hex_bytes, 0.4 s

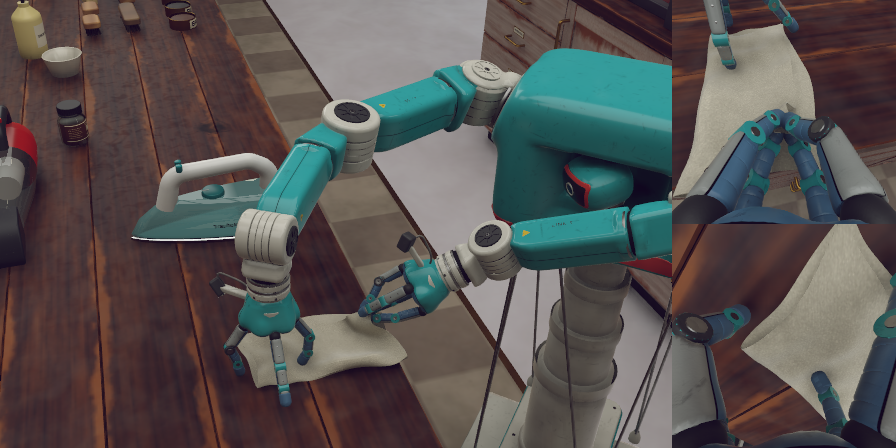R -92 804 813, -2 100 -9, 96 4 28, 77, tips 0 -44 123, 96 0 109, 0 46 123, -96 0 109. L 55 781 906, -87 49 -7, -40 -62 68, 0, tips 0 5 124, 7 0 127, 0 -6 126, -6 0 125. Camera 819, 0 57 82, 100 0 0

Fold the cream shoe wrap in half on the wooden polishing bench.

7FD7327D49538017DC6A38008008008008008008007E77F8800800800800800800800800800FFF800800800800800800800800800800800800
